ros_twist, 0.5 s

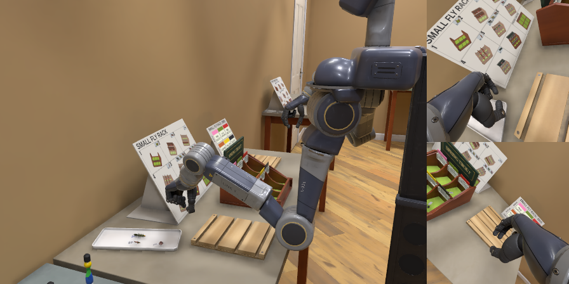R 416 -498 216, 0 1 -100, 91 42 0, 24, tips 15 27 124, 24 66 125, 7 66 125, -10 40 66, -21 39 59. L 495 224 77, 2 -2 -100, -89 45 -2, 6, tips 18 -32 106, 18 -62 108, 7 -43 74, -10 -40 66, -21 -39 59. Base. Camera -114 1057 576, 50 -82 -26, -85 -52 0

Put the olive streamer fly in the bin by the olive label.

right_twist: {linear: {x: 0.000, y: 0.000, z: 0.000}, angular: {x: 0.00, y: 0.00, z: 0.00}}
right_gripper: {position: 0.024}
right_thumb: {thumb_x: 0.000, thumb_y: 0.000, thumb_z: 0.000}
right_index: {index_x: 0.000, index_y: 0.000, index_z: 0.000}
right_middle: {middle_x: 0.000, middle_y: 0.000, middle_z: 0.000}
right_ring: {ring_x: 0.000, ring_y: 0.000, ring_z: 0.000}
right_little: {little_x: 0.000, little_y: 0.000, little_z: 0.000}
left_twist: {linear: {x: 0.157, y: 0.167, z: -0.033}, angular: {x: 0.01, y: -0.01, z: -0.13}}
left_gripper: {position: 0.006}
left_thumb: {thumb_x: 0.000, thumb_y: 0.000, thumb_z: 0.000}
left_index: {index_x: 0.000, index_y: 0.000, index_z: 0.000}
left_middle: {middle_x: 0.000, middle_y: 0.000, middle_z: 0.000}
left_ring: {ring_x: 0.000, ring_y: 0.000, ring_z: 0.000}
left_little: {little_x: 0.000, little_y: 0.000, little_z: 0.000}
cmd_vel: {linear: {x: 0.000, y: 0.000}, angular: {z: 0.000}}
